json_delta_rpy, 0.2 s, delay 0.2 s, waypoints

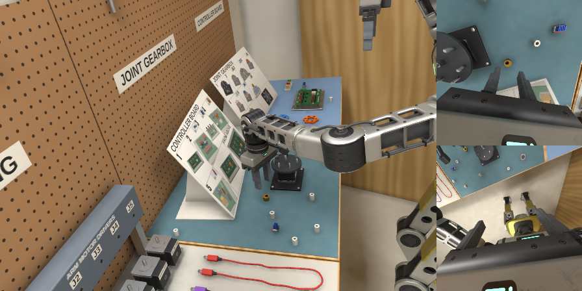R 274 53 440, 0 0 -100, 0 -100 0, 110. L 547 251 77, 0 0 -100, 34 94 0, 36. Base. Camera 211 1042 728, 44 -75 -50, -90 -41 -18

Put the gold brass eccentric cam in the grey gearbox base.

{"right": {"position": {"x": 0.1, "y": -0.1, "z": -0.4}}, "left": {"position": {"x": 0.4, "y": 2.0, "z": -28.3}, "rotation": {"roll": 0.1, "pitch": -0.2, "yaw": -0.1}}}
